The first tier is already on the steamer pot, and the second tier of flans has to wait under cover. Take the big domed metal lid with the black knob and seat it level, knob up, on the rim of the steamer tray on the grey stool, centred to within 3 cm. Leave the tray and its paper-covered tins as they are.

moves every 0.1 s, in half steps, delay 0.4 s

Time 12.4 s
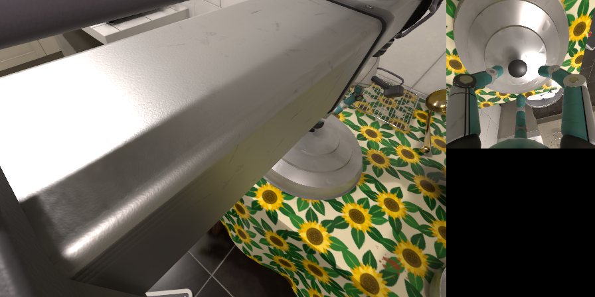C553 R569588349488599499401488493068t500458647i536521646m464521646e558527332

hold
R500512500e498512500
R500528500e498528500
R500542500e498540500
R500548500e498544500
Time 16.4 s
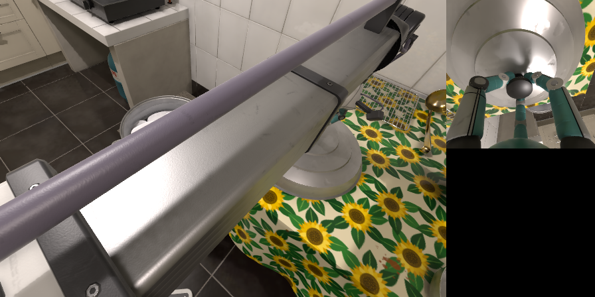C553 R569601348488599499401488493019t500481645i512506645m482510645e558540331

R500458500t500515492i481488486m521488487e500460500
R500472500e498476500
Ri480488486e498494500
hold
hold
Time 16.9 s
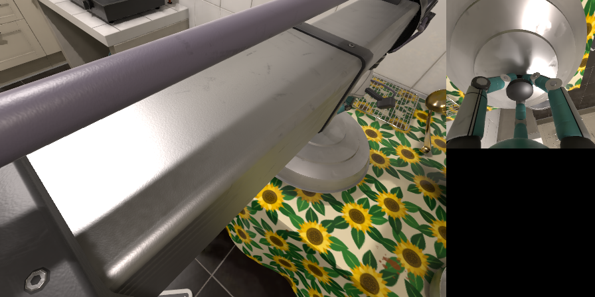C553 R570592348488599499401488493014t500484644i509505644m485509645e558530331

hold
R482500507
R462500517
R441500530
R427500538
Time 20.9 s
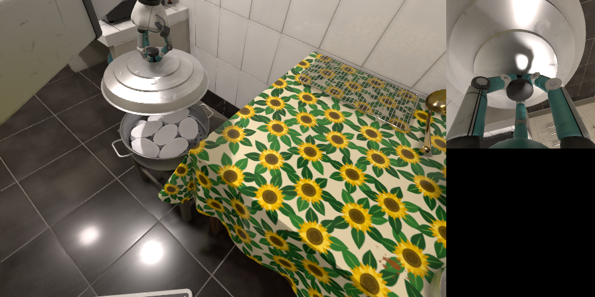C553 R455596406488599499401488493013t500484644i509505644m486509644e458535382

R500554498e500544500
R500554498e500544500
R500552500e500544502
R502556500e500544502
R502554500e500544502
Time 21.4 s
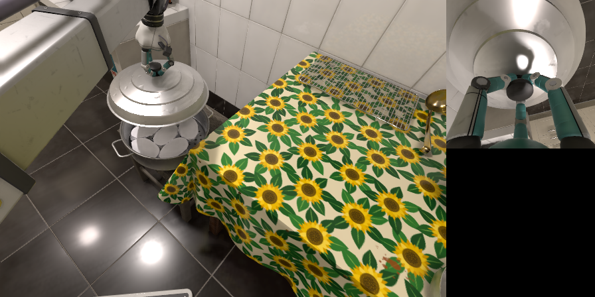C553 R455608406488599499401488493013t500484644i509505644m486509644e458547382

R500552500e500544500
R500554500e498544500
R500554500e498544500
R500554500e498544500
R500554500e498544500
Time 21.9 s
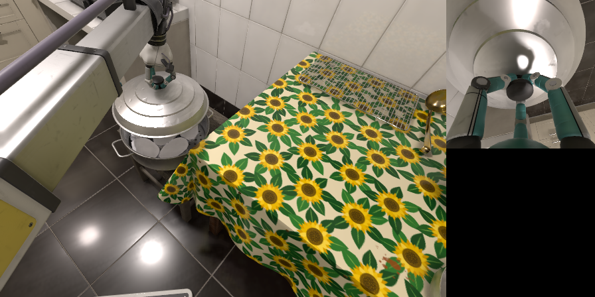C553 R455621406488599499401488493013t500484644i510505644m486509644e458560382

R500554498e500544500
R500552498e500544500
R500546500e500544500
R500538500t501515492i482490488e502540502
R500522500e502526502
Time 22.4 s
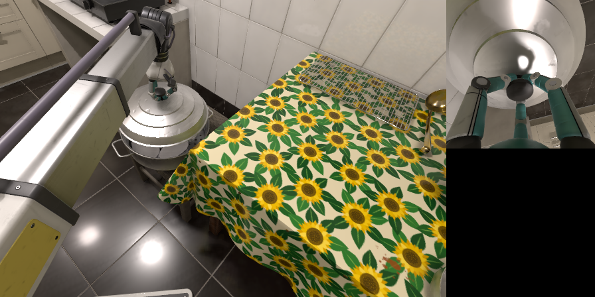C553 R455632406488599499401488493013t500484644i510505644m486509644e458572382

R500508500e500510500
hold
hold
R500498502
R500498504
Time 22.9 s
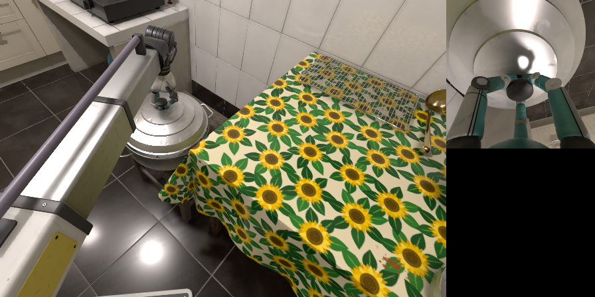C553 R455644406488599499401488493013t500484644i509505644m486509644e458583382

R500498504
hold
R500500500
hold
hold
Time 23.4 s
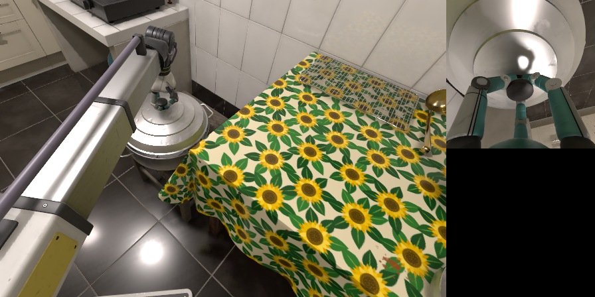C553 R455644407488599499401488493013t500484644i509505644m486509644e458583382

hold
hold
hold
hold
R500504500e500508500
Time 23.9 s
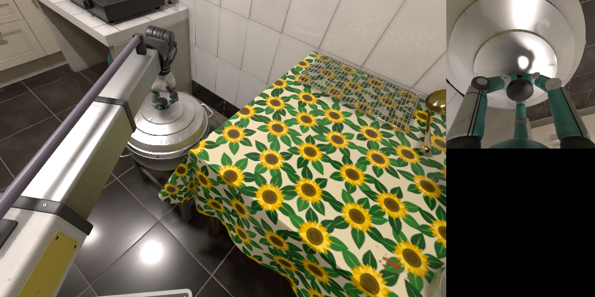C553 R455644407488599499401488493013t500484644i509505644m486509644e458583383

R500516500e500518500
R500528500e500532500
R500532500e500534500
R500522500t501515492e500526500
Re498510500
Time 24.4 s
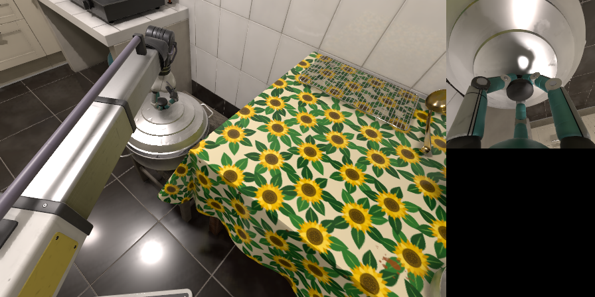C553 R455644407488599499401488493013t500484644i509505644m486509644e458583383

hold
Rt501515492
Rt501515492m521487486
Rt501515492
R500502498t501509496i490494494m512492493
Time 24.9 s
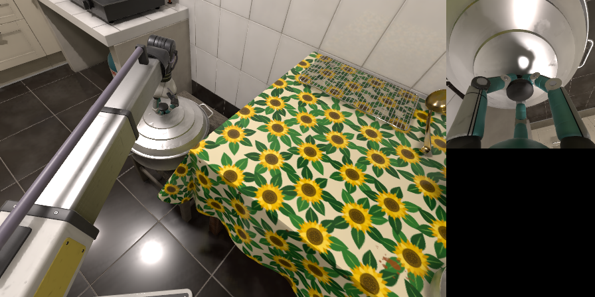C553 R455650407488599499401488493013t500484644i509505644m486509644e458589383

Rt500501500i499499500m501499500
Rt500499500i501500500m500501500
R500500500
Rt500499499i500500499m500500499
Rt500499500i501501500
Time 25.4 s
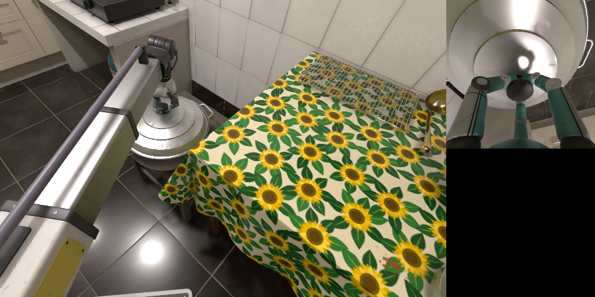C553 R455650407488599499401488493013t500484644i510505644m486509644e458589383

Rt500496500i504502500m497502500
Rt500488502i513508501m491505501
Rt500485502i516510501m487507501
Rt500484502i516510502m487507502
Rt500483502m491504501
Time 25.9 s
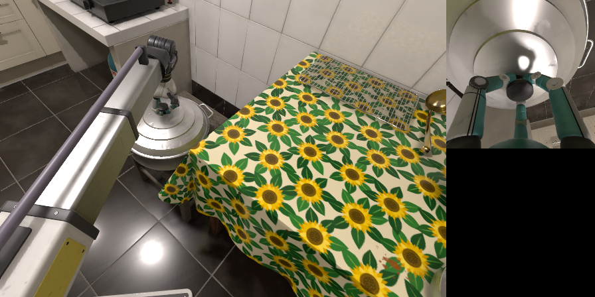C553 R455650407488599499401488493018t500482644i511506644m484510645e458589383

Rt500483503m496502501
Rt500484502i503502500
Rt500484503
Rt500484503
R504502502t500484503
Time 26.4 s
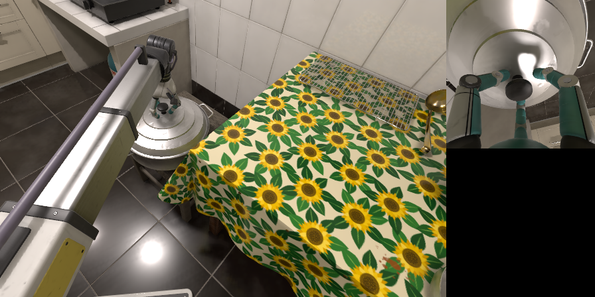C553 R455650407488599499401488492051t500470644i529517646m470518646e458589383

Rt500483503
Rt500483504
Rt500482504
R506500502t500482504
R506490502t500481504e508488502
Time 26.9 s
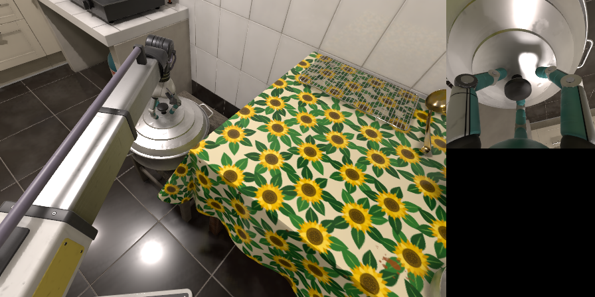C553 R454650407489599499401488492057t500465644i532519646m468518647e457589383

R506476502t500481503e508474502
R504460500t500490501e508462502
R500446498t500510499e506456500
R500442500t500516499e504454502
R500442500t500513498e502456502
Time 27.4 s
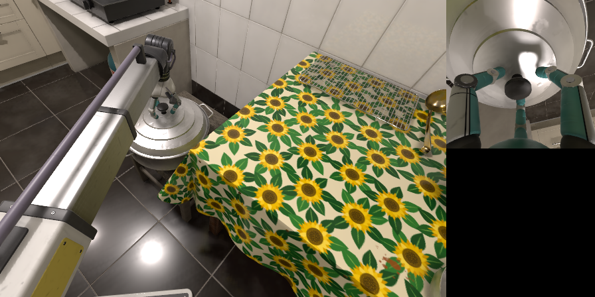C553 R455649407489599499401489493062t500457647i532519646m468518647e457588383

R498442500t500507499e500456502
R498442500e498456502
R500442500e500456502
R502444500e500456500
R500444500e500456502
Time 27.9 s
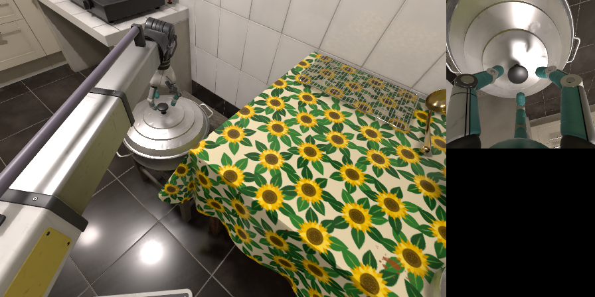C553 R455638407487599499401487493060t500460647i532519646m468518647e459577383

R500444500e500456502
R500450500e498456500
R500464500e496462500
R500482500e498482500
hold
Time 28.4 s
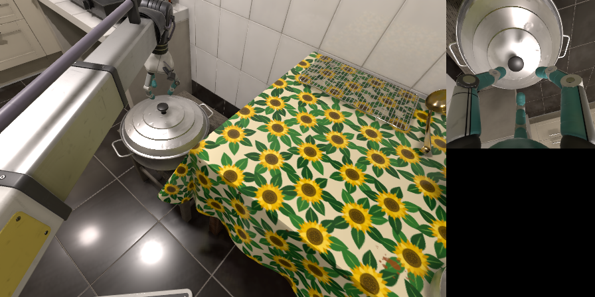C553 R455625407487599498401487493058t500463647i532519646m468518647e459564383

hold
hold
hold
hold
hold
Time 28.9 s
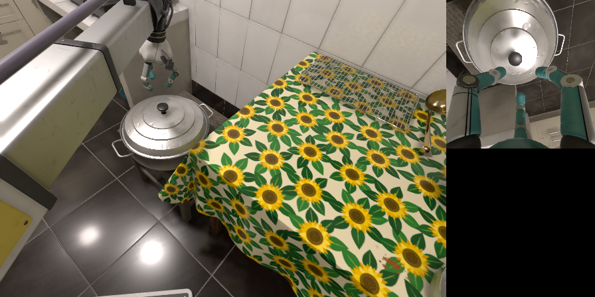C553 R455618407488599499401488493058t500463647i532519646m468518647e458557383

hold
hold
hold
hold
hold
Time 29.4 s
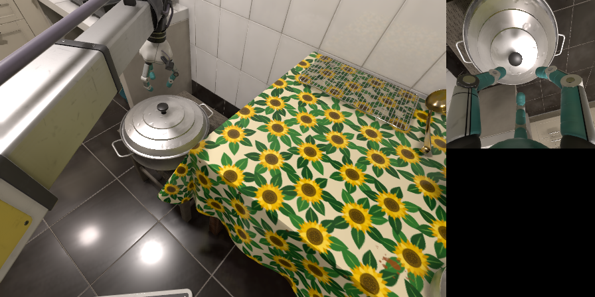C553 R455618407488599499401488493058t500463647i532519646m468518647e458557383

hold
hold
hold
hold
hold
